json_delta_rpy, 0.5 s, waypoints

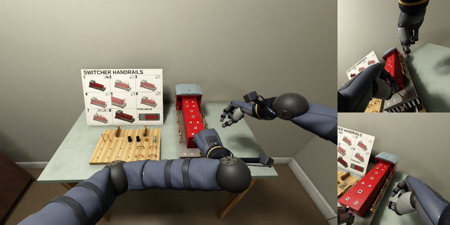R 535 -231 977, 5 42 -90, 100 0 5, 4, tips 15 32 125, 16 60 125, 6 43 74, -10 40 66, -21 39 59. L 451 -147 941, 40 -1 -92, -91 -10 -40, 0, tips 15 -41 124, 17 -53 125, 7 -44 69, -10 -41 61, -21 -40 55. Base. Camera 135 -2 1375, 76 -2 -65, -2 -100 0

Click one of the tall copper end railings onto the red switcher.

{"right": {"position": {"x": 0.0, "y": 0.1, "z": -0.3}, "thumb": {"thumb_x": 0.1, "thumb_y": -0.2, "thumb_z": -0.7}, "index": {"index_x": -0.5, "index_y": -0.4, "index_z": -0.1}, "middle": {"middle_x": 0.0, "middle_y": 0.2, "middle_z": -0.5}, "ring": {"ring_x": 0.0, "ring_y": 0.0, "ring_z": 0.1}, "little": {"little_x": 0.2, "little_y": 0.0, "little_z": 0.1}}, "left": {"position": {"x": 0.1, "y": -0.1, "z": 0.1}, "grip": 0.04, "thumb": {"thumb_x": 0.5, "thumb_y": 7.8, "thumb_z": 0.1}, "index": {"index_x": -1.0, "index_y": -6.6, "index_z": 0.1}, "middle": {"middle_x": -1.0, "middle_y": 0.5, "middle_z": 5.2}, "ring": {"ring_x": 0.0, "ring_y": 0.3, "ring_z": 4.6}, "little": {"little_x": 0.1, "little_y": 0.7, "little_z": 5.0}}}
